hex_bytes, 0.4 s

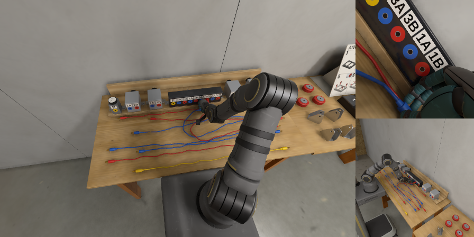R 136 686 547, 3 95 32, -25 -30 92, 8, tips 13 31 104, 20 52 105, 6 50 105. Base. Head -9 55. Camera 1553, 0 82 58, 100 0 0

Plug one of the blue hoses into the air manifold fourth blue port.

8387E27EA8B37ED804FFF800800800800800800800800800800800800800800
